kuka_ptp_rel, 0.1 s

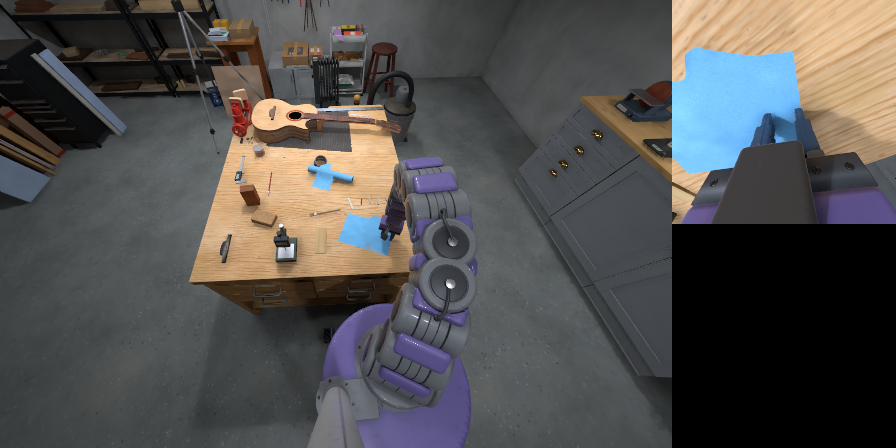R joints 27 23 -13 22 23 8 -2, 529 -136 934, 0 0 -100, -40 -92 0, 31. Torso joints 316. Base. Head -4 58. Camera 44 134 1851, 53 -4 -85, -7 -100 0

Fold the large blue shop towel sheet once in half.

PTP_REL {A1 0.06, A2 0.07, A3 -0.09, A4 -0.05, A5 -0.05, A6 0.00, A7 0.18}
